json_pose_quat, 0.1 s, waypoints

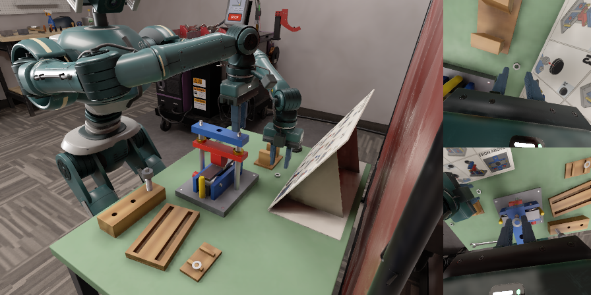R 515 3 223, 0 0 -100, -1 -100 0, 19. L 585 156 55, 0 0 -100, 100 9 0, 34. Base. Camera 827 -572 522, -47 74 -49, 84 54 1
{"right": {"position": [0.515, 0.003, 0.223], "rotation": [0.001, -1.000, 0.004, -0.002], "gripper": 0.019}, "left": {"position": [0.585, 0.156, 0.055], "rotation": [0.000, 0.676, 0.737, 0.003], "gripper": 0.034}, "base": [0.000, 0.000, 0.000]}

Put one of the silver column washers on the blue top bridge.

{"right": {"position": [0.517, 0.002, 0.218], "rotation": [0.007, -1.000, 0.003, -0.001], "gripper": 0.014}, "base": [0.001, 0.000, 0.000]}
